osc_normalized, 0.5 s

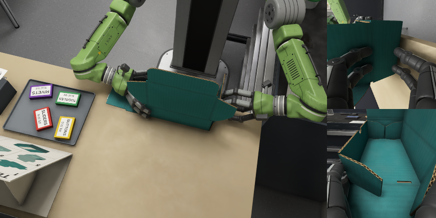R 494 -74 27, -2 97 -26, 100 4 5, 126, tips 19 -64 149, 18 87 138, -18 85 140, -18 -67 148. L 499 161 64, 2 -90 -44, 0 44 -90, 38, tips 19 29 146, 18 -25 145, -18 -25 145, -18 29 146. Base. Camera 965 71 841, -45 -11 -88, -27 96 2

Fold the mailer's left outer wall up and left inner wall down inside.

[0.000, 0.000, 0.000, 0.000, 0.000, 0.000, -0.91, 0.000, -0.027, -0.008, 0.000, -0.083, 0.021, 0.000, -0.031, 0.006, 0.000, -0.021, 0.003, 0.003, -0.131, 0.014, 0.392, 0.010, 0.006, 0.21, 0.000, 0.000, 0.000, 0.000, -0.039, 0.008, 0.000, -0.037, 0.010, 0.000, 0.000, 0.000, 0.000, 0.000, 0.000]
